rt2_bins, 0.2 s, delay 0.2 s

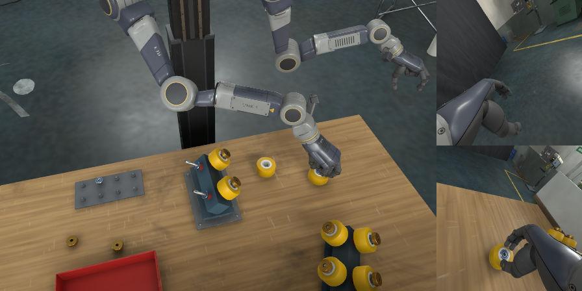R 497 262 49, -2 3 -100, 71 70 1, 28, tips 15 25 124, 24 68 125, 6 68 125, -10 40 64, -21 39 57. L 266 699 80, 19 16 -97, -49 -84 -23, 62, tips 15 -8 124, 24 -85 125, 6 -85 125, -10 -40 67, -21 -39 59. Base. Camera 1009 -188 870, -63 16 -76, 26 97 0

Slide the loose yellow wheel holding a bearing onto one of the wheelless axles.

0 128 129 128 126 127 128 154 128 121 128 128 134 128 128 135 128 128 128 128 128 128 128 128 128 128 128 128 128 90 128 128 128 128 128 128 128 128 128 128 128 128 128 128 128 128 128 128
